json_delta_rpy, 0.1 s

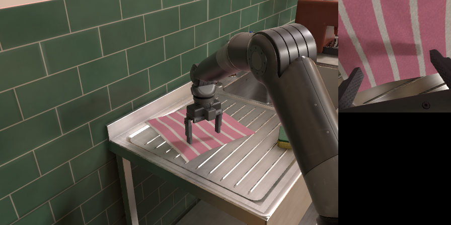R 610 -308 33, 0 0 -100, -31 -95 0, 110. Camera 77 450 619, 59 -65 -47, -76 -65 -5

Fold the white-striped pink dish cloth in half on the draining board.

{"arm": {"position": {"x": -0.5, "y": 0.0, "z": -2.1}}}
